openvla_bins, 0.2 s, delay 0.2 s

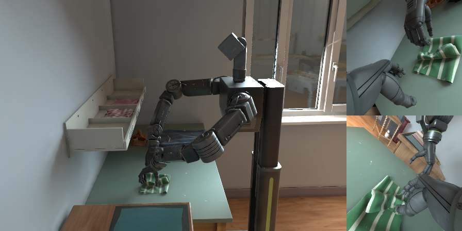R -97 283 1640, 2 95 31, -10 31 -95, 27, tips 13 19 105, 17 59 105, 4 59 105, -11 59 102, -23 61 91. L -109 325 1489, 2 95 31, 82 16 -55, 60, tips 12 -3 104, 18 -75 105, 3 -75 105, -11 -75 102, -23 -77 91. Base. Camera 867, -2 -95 -31

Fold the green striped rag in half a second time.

128 128 129 128 129 128 85 128 128 128 128 128 128 128 128 128 128 128 128 128 128 128 128 128 128 127 130 128 195 128 130 128 128 126 128 128 126 128 128 126 128 128 127 127 128 128 128
